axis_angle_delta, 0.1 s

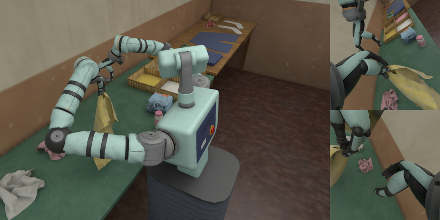R 498 -50 422, 0 0 -100, 87 48 0, 40, tips 13 13 105, 18 65 105, 3 66 105. L 435 59 417, 0 0 -100, -48 88 0, 0, tips 14 -47 102, 19 -54 105, 4 -30 100. Base. Camera -245 737 1016, 37 -71 -60, -88 -47 2

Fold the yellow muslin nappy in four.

right position: 0.0 0.0 0.0; gripper: 4.0; thumb: 0.0 0.0 0.0; index: 0.0 0.0 0.0; middle: 0.0 -0.1 0.0
left position: 0.0 0.0 0.0; thumb: 0.3 -2.1 -1.3; index: -0.2 1.9 -0.7; middle: 0.0 0.0 0.0
base: 0.0 0.0 0.0
